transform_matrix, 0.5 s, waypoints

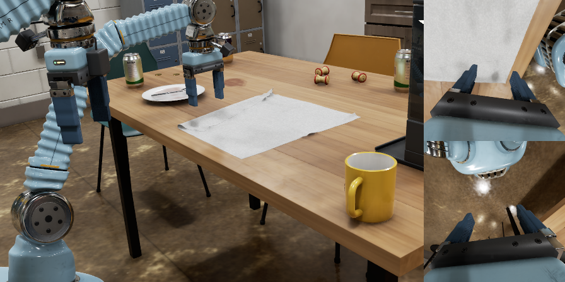R 313 13 207, 0 0 -100, 0 100 0, 94. L 363 569 88, 0 0 -100, -66 -75 0, 73. Camera 680 -667 439, -23 91 -35, 97 21 -8
right matrix: -1.000 0.000 -0.002 0.313 0.000 1.000 -0.002 0.013 0.002 -0.002 -1.000 0.207; gripper: 0.094
left matrix: 0.747 -0.665 0.000 0.363 -0.665 -0.747 0.003 0.569 -0.002 -0.002 -1.000 0.088; gripper: 0.073

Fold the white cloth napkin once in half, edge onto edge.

right matrix: -1.000 0.000 -0.001 0.313 0.000 1.000 -0.001 0.013 0.001 -0.001 -1.000 0.207
left matrix: 0.905 -0.424 0.001 0.361 -0.424 -0.905 0.005 0.566 -0.001 -0.004 -1.000 0.013; gripper: 0.027
